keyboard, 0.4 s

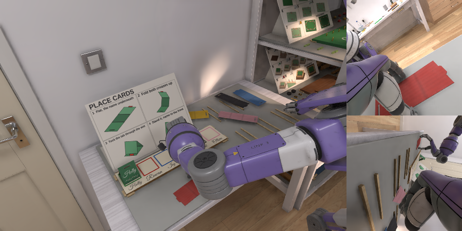R 478 660 902, -52 50 69, -78 4 -62, 0, tips 22 44 81, 17 47 124, 6 44 74, -10 40 66. L 23 708 548, 0 100 0, -62 0 78, 76, tips 15 -1 125, 21 -92 125, 4 -92 125, -12 -93 122. Base. Camera 1531, -5 58 81, 100 9 0

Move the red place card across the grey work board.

L> x27 thumb 0 -14 0 index 0 17 -1 middle 0 13 0 ring 0 15 0
